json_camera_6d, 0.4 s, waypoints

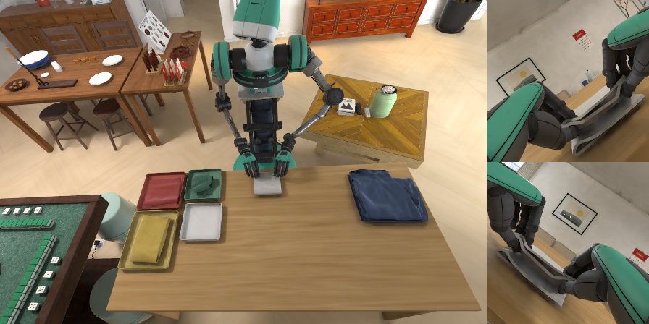R 74 71 1302, 30 95 11, 16 7 -98, 1, tips 16 41 126, 21 59 127, 4 54 127, -12 48 122, -28 49 109. L 181 67 1281, -19 97 16, 31 -9 95, 0, tips 16 -33 125, 24 -49 125, 4 -48 126, -13 -47 121, -28 -49 109. Base. Camera 1108, -9 -61 -79
{"right": {"position": [0.074, 0.071, 1.302], "rotation": [0.939, -0.316, 0.136, 0.165, 0.066, -0.984], "gripper": 0.001, "thumb": [0.016, 0.041, 0.126], "index": [0.021, 0.059, 0.127], "middle": [0.004, 0.054, 0.127], "ring": [-0.012, 0.048, 0.122], "little": [-0.028, 0.049, 0.109]}, "left": {"position": [0.181, 0.067, 1.281], "rotation": [-0.931, -0.226, 0.286, 0.312, -0.092, 0.946], "gripper": 0.000, "thumb": [0.016, -0.033, 0.125], "index": [0.024, -0.049, 0.125], "middle": [0.004, -0.048, 0.126], "ring": [-0.013, -0.047, 0.121], "little": [-0.028, -0.049, 0.109]}, "base": [0.000, 0.000, 0.000]}

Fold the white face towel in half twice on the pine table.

{"right": {"position": [0.073, 0.071, 1.302], "rotation": [0.940, -0.314, 0.136, 0.165, 0.067, -0.984], "gripper": 0.034, "thumb": [0.015, 0.020, 0.123], "index": [0.021, 0.072, 0.125], "middle": [0.004, 0.072, 0.125], "ring": [-0.013, 0.070, 0.122], "little": [-0.028, 0.071, 0.109]}, "left": {"position": [0.182, 0.067, 1.281], "rotation": [-0.931, -0.224, 0.287, 0.314, -0.093, 0.945], "gripper": 0.032, "thumb": [0.015, -0.022, 0.124], "index": [0.021, -0.073, 0.124], "middle": [0.005, -0.069, 0.124], "ring": [-0.013, -0.070, 0.122], "little": [-0.027, -0.071, 0.109]}, "base": [0.000, 0.000, 0.000]}
